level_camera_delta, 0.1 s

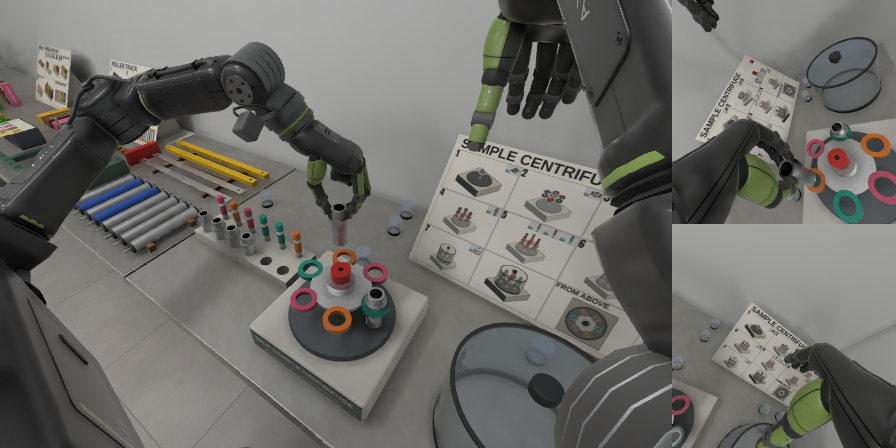R 169 128 328, 0 100 0, 67 0 74, 96, tips 15 -12 123, 21 106 124, 4 106 125, -13 107 122, -28 104 102. L -3 299 416, 2 100 0, -100 2 9, 17, tips 15 -29 124, 24 -62 125, 6 -60 125, -10 -42 56, -22 -42 51. Base. Camera 550, -2 62 78, 100 3 0

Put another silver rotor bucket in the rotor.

R501500500 L540501475500500498485t502480494i499509497m500509496r500500500l501500500 B500500500
